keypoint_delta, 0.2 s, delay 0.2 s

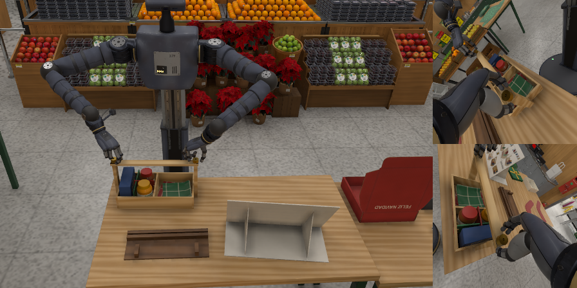R -436 1011 1372, -1 100 0, 77 1 -63, 40, tips 14 19 124, 24 74 126, 6 74 125, -10 40 66, -21 39 60. L -70 1011 1383, 0 100 0, 97 0 -26, 41, tips 15 -19 124, 24 -75 125, 6 -75 126, -9 -40 66, -21 -39 59. Base. Camera 1231, 1 56 83, 100 -2 0

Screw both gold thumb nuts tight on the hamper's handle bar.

R498499500486501472520500526t500500499i500500500m500500500l500500500 L500500499504500533495500470t500500500i500500500m500501500r500500500l500500500 B500500500
